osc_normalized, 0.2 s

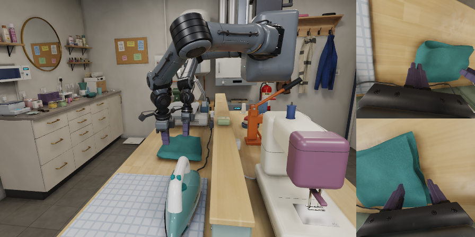R 385 -97 46, 3 21 -98, 1 -98 -21, 60. L 431 208 111, 0 -26 -97, 0 -97 26, 4. Base. Camera 210 1111 452, 17 -95 -25, -99 -17 -3

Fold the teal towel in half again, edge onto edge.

[-0.002, -0.028, 0.063, -0.007, 0.001, 0.001, -0.27, 0.000, 0.000, 0.000, 0.000, 0.000, 0.000, 0.85, 0.000, 0.000, 0.000]
